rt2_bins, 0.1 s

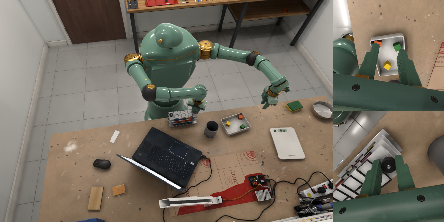R 435 91 880, 0 0 -100, 60 80 0, 23. L 553 484 980, 0 0 -100, 95 -30 0, 31. Base. Camera 1082 -277 2036, -51 13 -85, 25 97 0

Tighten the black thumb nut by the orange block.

0 128 128 128 128 128 87 255 128 128 128 128 128 128 184 128 128 128
